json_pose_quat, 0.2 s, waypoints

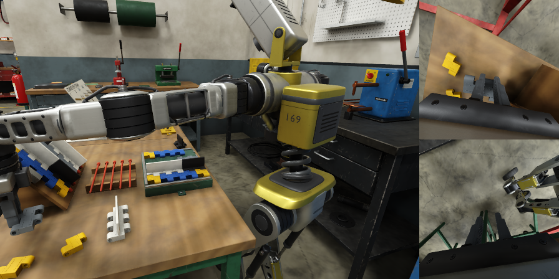R 291 -215 152, 0 0 -100, -91 41 0, 28. L 195 729 60, 1 0 -100, 99 -14 0, 19. Base. Camera -410 651 412, 74 -58 -34, -61 -79 2
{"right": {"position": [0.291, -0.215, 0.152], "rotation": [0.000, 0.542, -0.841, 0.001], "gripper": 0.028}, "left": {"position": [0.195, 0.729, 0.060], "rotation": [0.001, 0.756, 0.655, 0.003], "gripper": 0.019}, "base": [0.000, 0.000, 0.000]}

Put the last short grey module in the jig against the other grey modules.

{"right": {"position": [0.291, -0.215, 0.153]}, "left": {"position": [0.191, 0.712, 0.097], "rotation": [0.003, 0.766, 0.643, 0.000], "gripper": 0.000}}
